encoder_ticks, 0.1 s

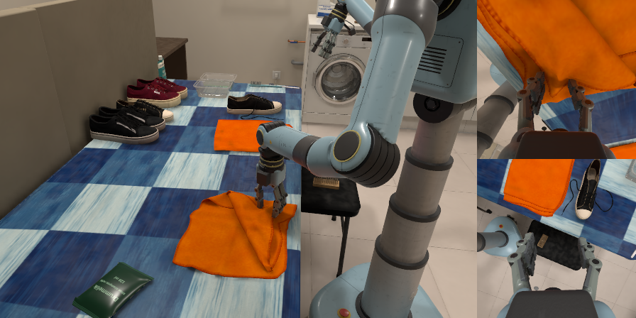R joints 47 5 74 29 -108 -61, 620 -190 1049, 18 39 -90, 94 -35 3, 75. L joints -29 38 112 34 -78 121, 217 397 765, 0 -1 -100, 95 31 0, 44. Torso joints 533. Camera -406 968 1391, 70 -52 -49, -59 -81 1
2582,2104,2894,2376,814,1352,75,1721,2480,3317,2429,1159,3429,44,533

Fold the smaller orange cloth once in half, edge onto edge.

2582,2104,2894,2376,814,1352,75,1722,2479,3316,2429,1159,3427,34,533
